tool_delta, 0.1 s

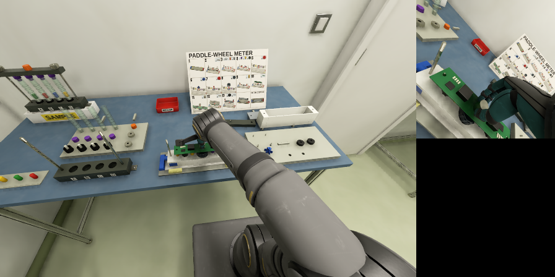R -24 430 374, 0 100 0, -12 0 99, 14, tips 13 24 104, 21 48 105, 5 52 105. Base. Head -7 47. Camera 530, 0 73 68, 100 0 0

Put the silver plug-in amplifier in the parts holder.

R500500475500500500487t501514496i498493497m499494497 B500500500
